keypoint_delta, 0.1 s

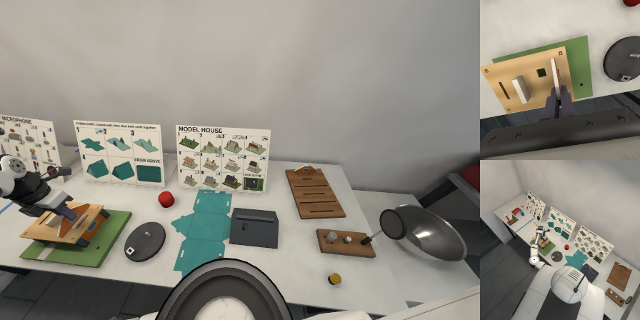R -569 505 252, 0 100 0, 100 0 -10, 6. Base. Camera 651, 0 70 71, 100 0 0

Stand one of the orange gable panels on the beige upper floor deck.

R500509507505500500495500501 B500500500
